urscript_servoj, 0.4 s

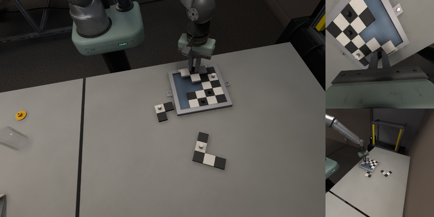R joints -61 33 -17 103 8 45 73, 397 376 895, 6 -4 -100, -52 -86 0, 12. Torso joints 493. Camera 857 225 1447, -49 2 -87, 17 98 -8
servoj([-1.0727, 0.5796, -0.3027, 1.7945, 0.1368, 0.7773, 1.2664])
rq_move(228)
set_torso([0.493])

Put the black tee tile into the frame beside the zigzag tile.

servoj([-1.0698, 0.5949, -0.2984, 1.7922, 0.1403, 0.7651, 1.2645])
rq_move(255)
